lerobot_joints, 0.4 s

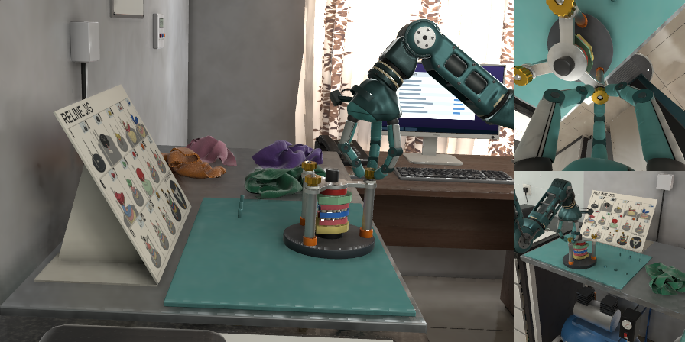R joints 1 6 120 10 -87 168, 453 11 150, 0 0 -100, -97 -24 0, 21, tips 0 -18 151, 17 10 152, -16 9 152. Torso joints 844. Base. Camera 636 1129 400, 2 -97 -23, -100 -3 3
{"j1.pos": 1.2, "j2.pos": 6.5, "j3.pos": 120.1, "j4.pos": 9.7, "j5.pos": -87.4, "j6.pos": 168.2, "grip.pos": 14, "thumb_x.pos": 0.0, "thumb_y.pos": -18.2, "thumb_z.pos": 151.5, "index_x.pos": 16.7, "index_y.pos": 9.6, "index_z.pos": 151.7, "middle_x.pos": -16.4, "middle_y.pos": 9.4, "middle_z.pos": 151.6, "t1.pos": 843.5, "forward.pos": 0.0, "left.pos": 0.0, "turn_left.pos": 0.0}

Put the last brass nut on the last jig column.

{"j1.pos": 1.0, "j2.pos": 6.4, "j3.pos": 119.8, "j4.pos": 8.8, "j5.pos": -87.0, "j6.pos": 168.9, "grip.pos": 16, "thumb_x.pos": 0.0, "thumb_y.pos": -20.9, "thumb_z.pos": 151.7, "index_x.pos": 18.2, "index_y.pos": 10.9, "index_z.pos": 152.0, "middle_x.pos": -17.9, "middle_y.pos": 10.8, "middle_z.pos": 151.8, "t1.pos": 843.5, "forward.pos": -0.1, "left.pos": 0.0, "turn_left.pos": 0.0}
